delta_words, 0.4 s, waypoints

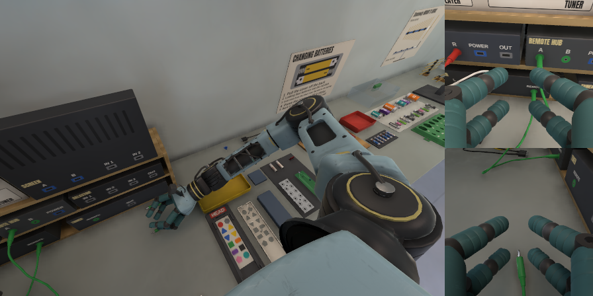R -199 546 226, -81 38 -45, -49 0 87, 17, tips 18 -17 131, 19 17 131, -19 17 131, -19 -17 131. L -497 441 48, -55 31 78, 82 0 57, 19, tips 19 18 131, 19 -18 131, -19 -18 131, -19 18 131. Base. Head -40 46. Camera 1419, 0 72 70, 100 0 0

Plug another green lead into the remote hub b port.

R right 15 down 23 away 13 ccw 6 close 1t500500500i500500500m500499500r500500500 L right 0 close 1t500499500i500501500m500500500r500500500 B500500500 E501500
